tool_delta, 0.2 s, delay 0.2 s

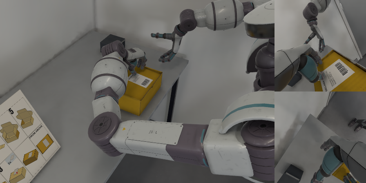R 152 862 1399, -81 46 36, 41 89 -21, 119, tips 21 -14 152, 30 128 154, 6 130 155. L 38 885 1214, 12 96 25, -60 27 -76, 31, tips 21 -34 153, 30 -86 155, 6 -86 155. Base. Camera 1810, 3 65 76, 100 -4 0

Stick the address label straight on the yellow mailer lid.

R500500501500500500500t500500501i500502500m500500500 L506535496504499500508t502508501i500500500m500500500 B500500500
